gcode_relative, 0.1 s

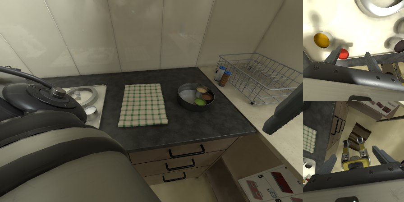R 277 -49 1180, 0 0 -100, 0 -100 0, 110. L -52 616 967, 0 0 -100, 56 -83 0, 73. Base. Head 46 43. Camera 98 59 1306, 51 52 -68, 72 -70 0

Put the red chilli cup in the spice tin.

T2 G91 G1 X-15.0 Y1.1 Z0.5
